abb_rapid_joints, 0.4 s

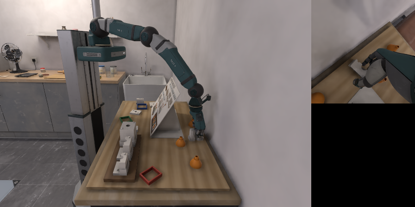R joints 16 92 47 35 51, 667 -132 72, -14 53 -84, 38 -75 -54, 33, tips 15 14 124, 15 81 126, 6 43 74. Torso joints 960. Base. Camera 626 -952 528, -21 91 -36, 97 24 2
MoveAbsJ [15.5,91.8,46.5,34.9,51.2], vmax, fine, tool0;
g_MoveTo 33.3;
Set_thumb [14.8,13.9,124.5];
Set_index [15.1,80.9,125.6];
Set_middle [6.5,43.4,74.1];
Set_torso [960.2];
Set_base [0.0,0.0,0.0];

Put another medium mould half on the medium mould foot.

MoveAbsJ [15.5,92.1,46.2,34.8,51.3], vmax, fine, tool0;
g_MoveTo 21.0;
Set_thumb [15.0,20.0,124.5];
Set_index [15.1,72.1,125.7];
Set_middle [5.5,43.4,74.1];
